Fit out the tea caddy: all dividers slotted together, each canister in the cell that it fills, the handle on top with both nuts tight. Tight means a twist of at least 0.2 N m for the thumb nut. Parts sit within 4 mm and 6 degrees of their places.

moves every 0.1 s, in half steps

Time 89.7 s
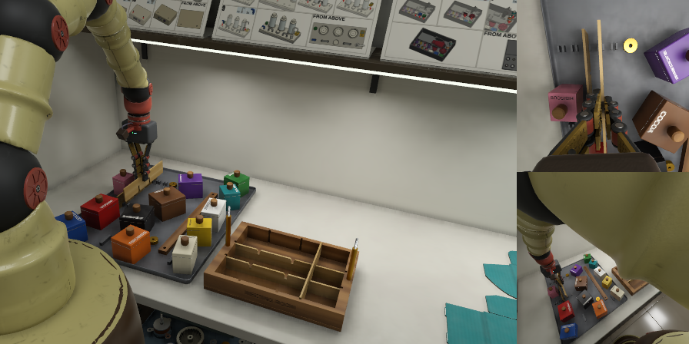C526 R418647538499600501595501468003e418510455

R505422440
R513428419
R528438415
R553450422498502500500
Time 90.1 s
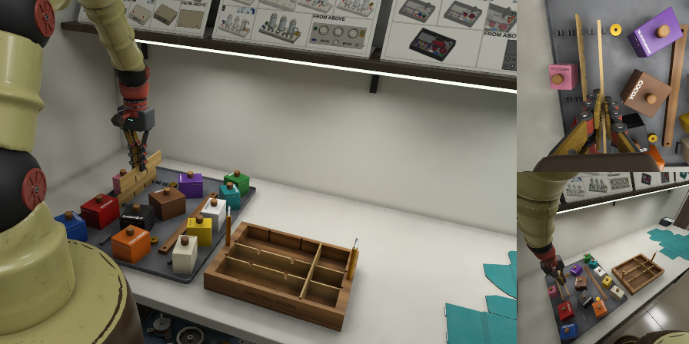C526 R420633524499600501595501468003e419494443

R578458435
R591464442
R595466443
R593466442
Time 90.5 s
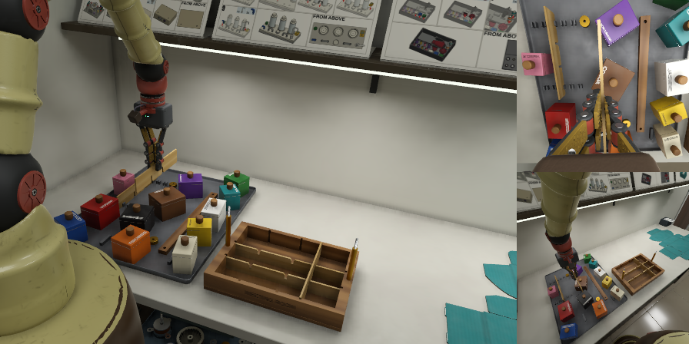C526 R437626513499600501594501467003e427486433

R592466440498502498500
R590466440
R588464440
R588466440
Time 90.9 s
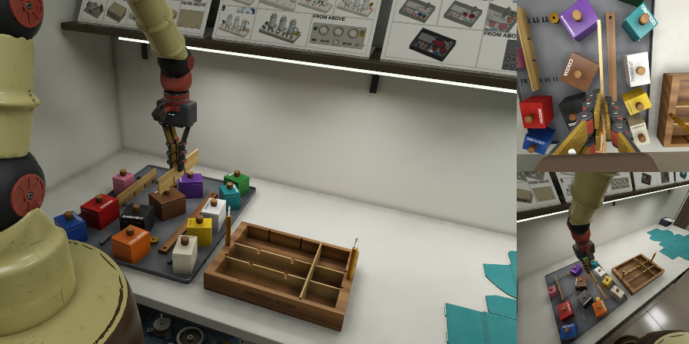C526 R455620501499600501594501466003e434480424

R590466440
R589468442500502500500
R589470444
R587478442
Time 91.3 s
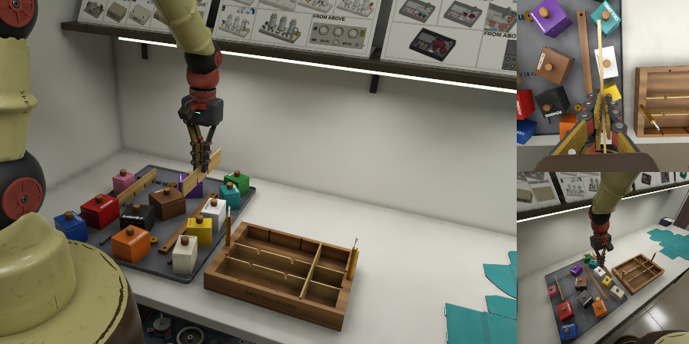C526 R472614490499600501594502466003e440476416

R588484438498500498500
R586492434
R586498432
R587500430
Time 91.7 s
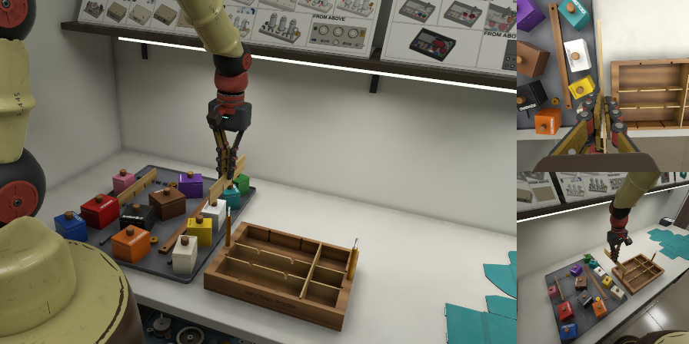C526 R489612477499600501594502466003e446475409

R587500430
R587500430
R589498428
R589498428
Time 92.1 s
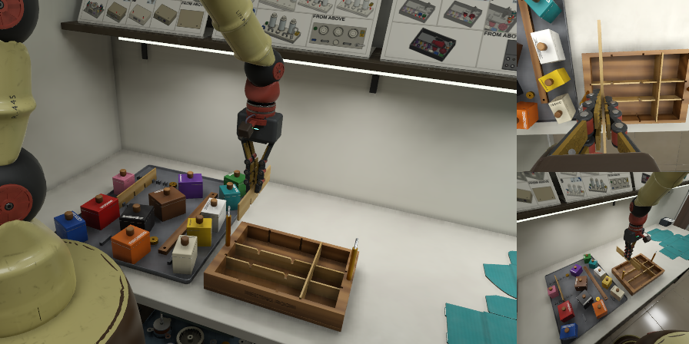C526 R507613464499600501594502466003e453475404

R589500430
R580518433
R571540440
R552568452
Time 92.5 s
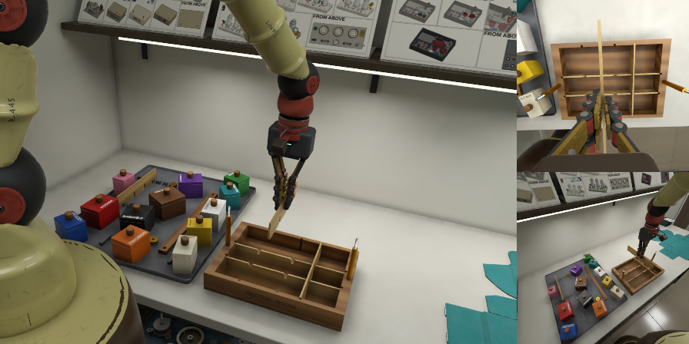C526 R523617451499600501594502466003e462477401

R536586468
R518600482
R507600493
R500580496
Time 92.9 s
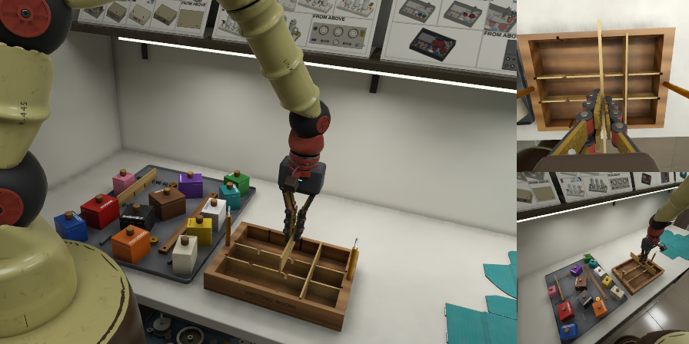C526 R528635446499600500594501466003e472487405

R498554498
R496526498
hold
hold
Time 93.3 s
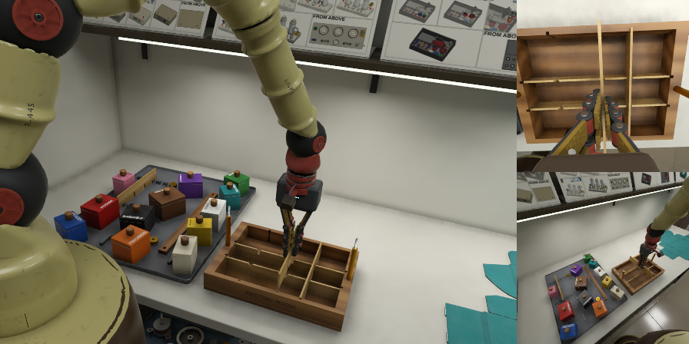C526 R528643446500600501594501466003e475491407

hold
hold
hold
hold
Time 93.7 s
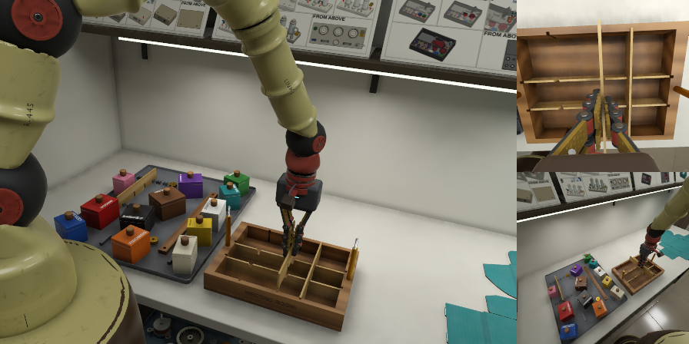C526 R528643446499600501594501466003e475491407

R500498500
hold
hold
R498498498
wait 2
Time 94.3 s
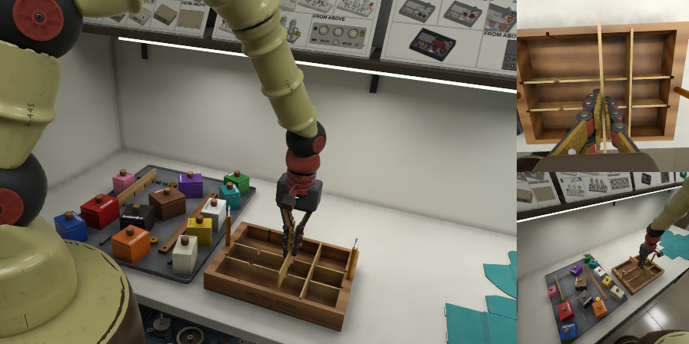C526 R528643447499600501594501466003e475491407

R498498496
R496500496
R496502496
hold
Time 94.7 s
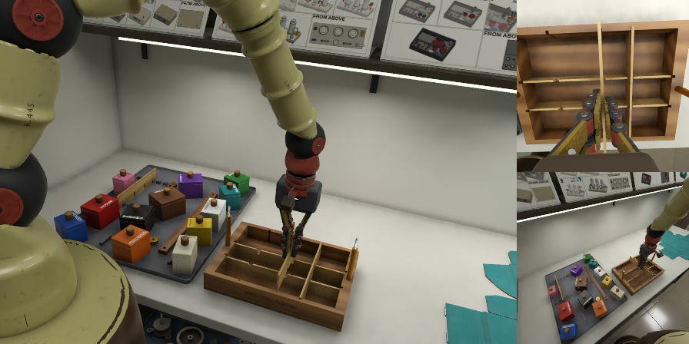C526 R528644446499600501594501466003e475492407

R498500498
R500498498
hold
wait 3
R498498498
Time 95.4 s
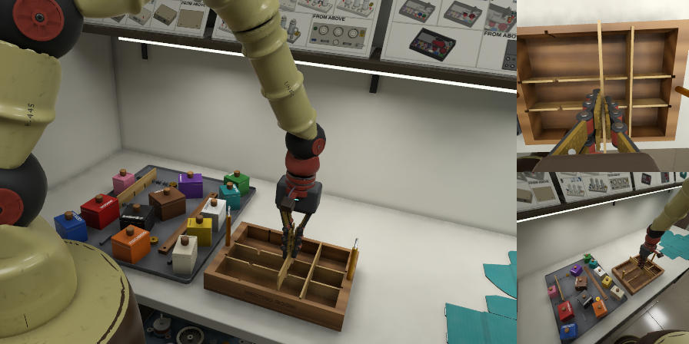C526 R528644446499600501594501466003e476492407

R498500498
hold
R498500496
R500500498
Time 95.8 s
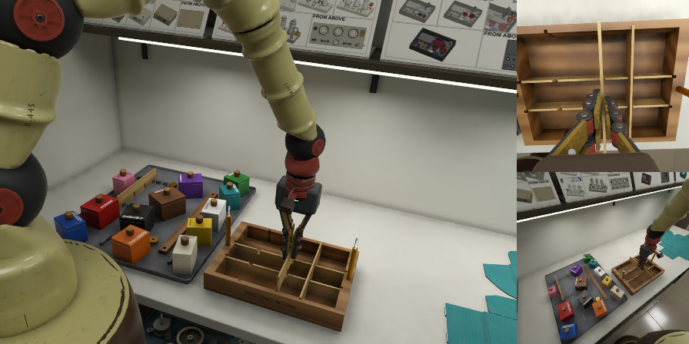C526 R528645446499600500594501466003e476492407

R498500498
R500500498
hold
hold
R500500498
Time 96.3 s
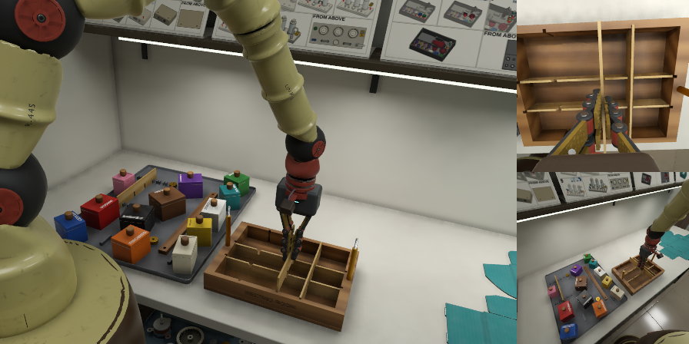C526 R528646446499600500594501465003e476493407

hold
R498502498
R498502498
R498504498
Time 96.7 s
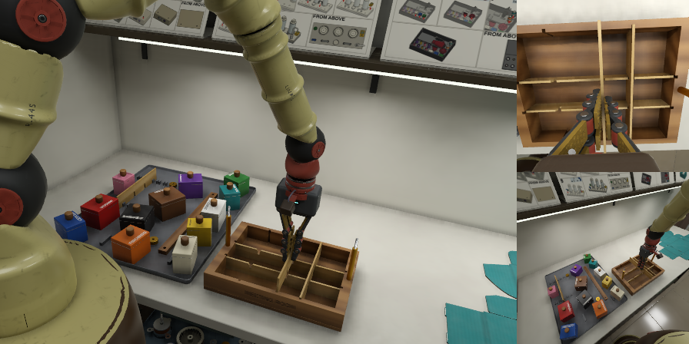C526 R528646446499600500594501466003e477493408

hold
R498494498
R498492496
hold
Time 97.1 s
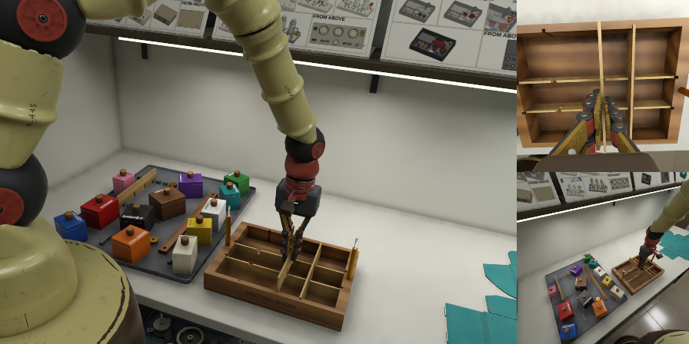C526 R528646446500600501594501466003e476493408

hold
hold
hold
hold
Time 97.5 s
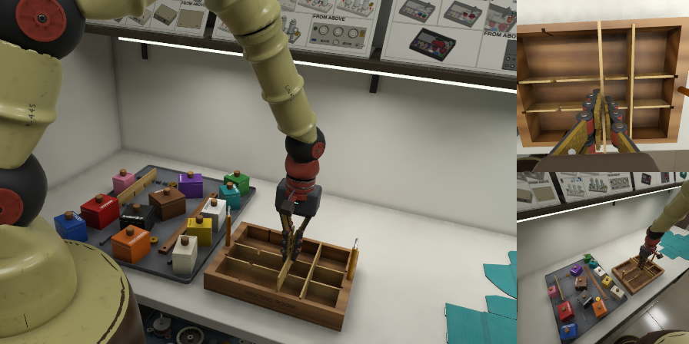C526 R528646446499600500594501466003e477493408

R500498500502500498500
R500498502504500498500
R500498500
R498500498
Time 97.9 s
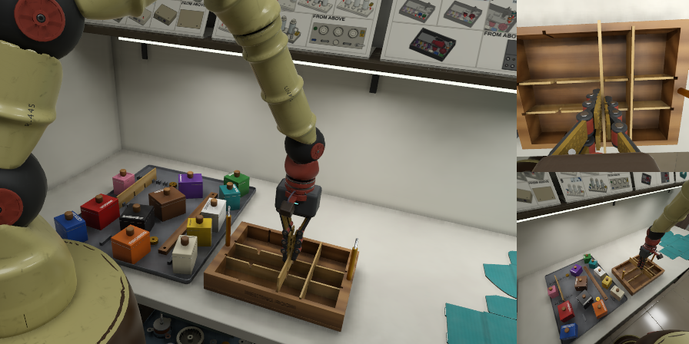C526 R528646446500600502594501465003e477493407

hold
R498502498
R498502498
R498502498
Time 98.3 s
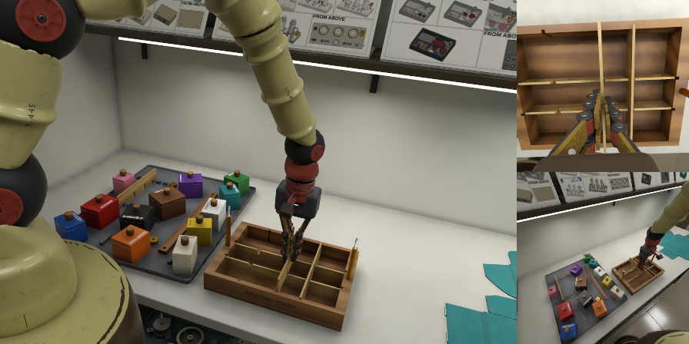C526 R528647446500600502594501466003e477493408

R498502498
R500502498
R500502498
R500504498
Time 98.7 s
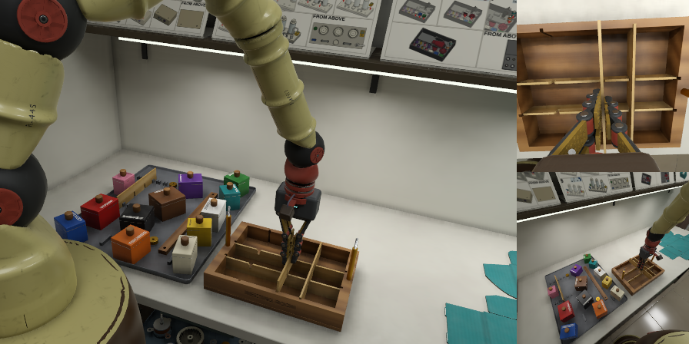C526 R528648446500600502594501465003e477494408

R498504500
R498506500
R498506498
R498508498
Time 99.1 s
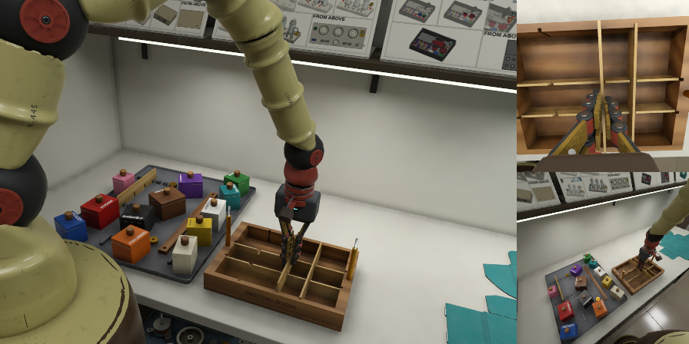C526 R528650446500600502594501466003e478495408

R500508498
R500508498
R498506498
R498506498
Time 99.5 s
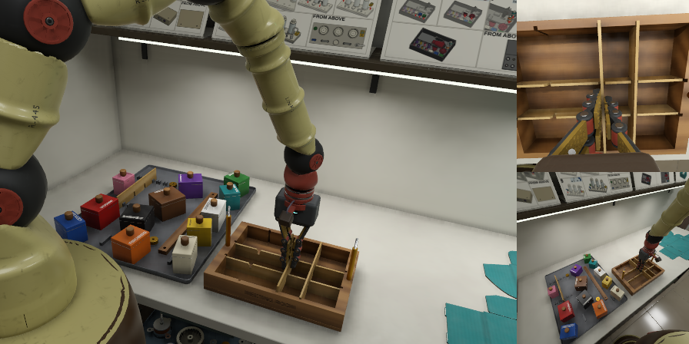C526 R528652446500600502594501465003e479497409

R498506498
R500506498
R500504498
R500504498
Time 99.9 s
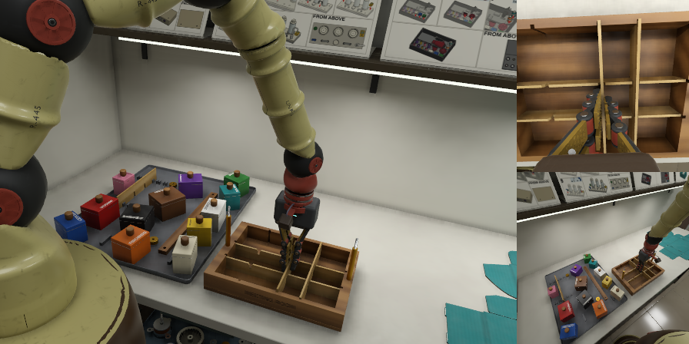C526 R528654446500600502594501465003e480498410

R498496498
hold
hold
hold
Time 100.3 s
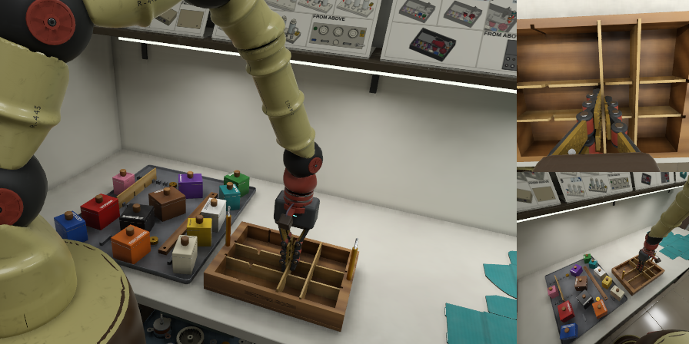C526 R528654446500600502594501466003e479498410

hold
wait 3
R500498500
R500500500
hold
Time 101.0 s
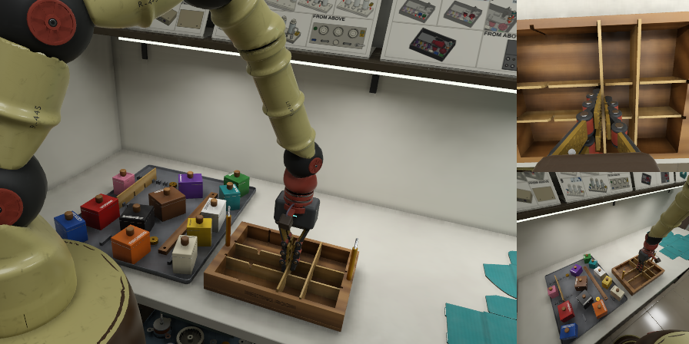C526 R528654446500600502594501465003e480498410

R498500498
hold
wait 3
R498498498500500500514
R498498498500500500509
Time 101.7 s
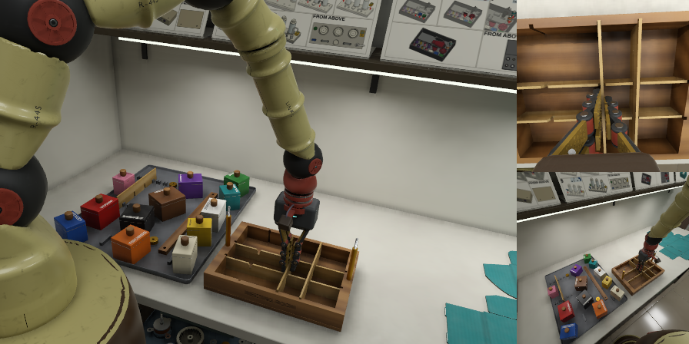C526 R528655446500600502594501466003e480498410

hold
hold
hold
hold
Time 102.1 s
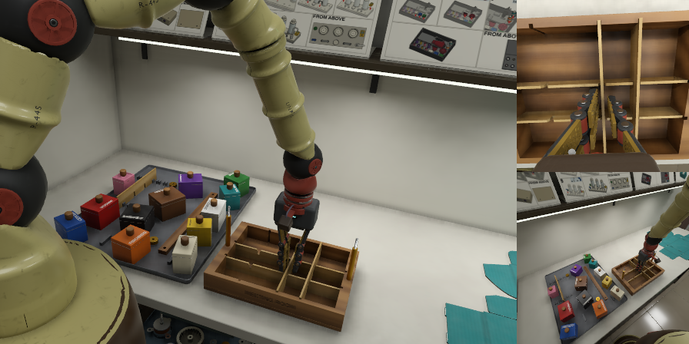C526 R528655446500600502594501466015e480498410

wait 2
R498470498
R498444500
R495416509
R485412522
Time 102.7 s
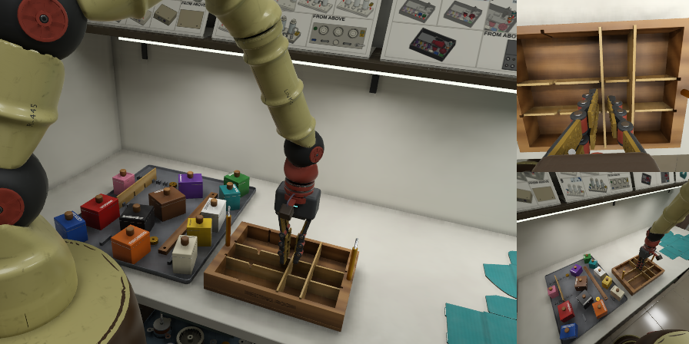C526 R527646447500600502594501466015e476492407

R474432551
R459464578498498500500
R451488595
R448490599498498502500
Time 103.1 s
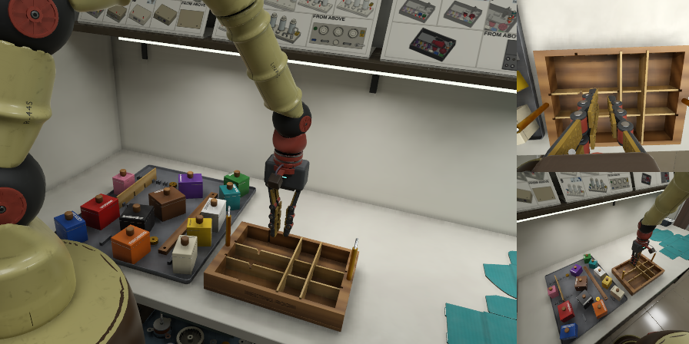C526 R520637460501600501594500466015e469489412

R449488595500498502500
R444486586500498502500
R433490571500498500500
R422490561
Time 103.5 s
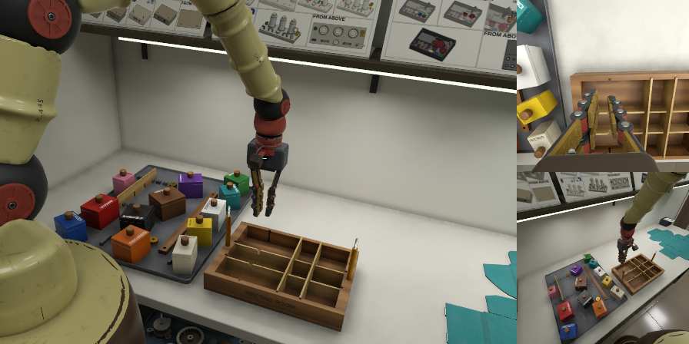C526 R509635478500600499595500468015e463490421

R411494552
R404496545
R403498539
R403498537
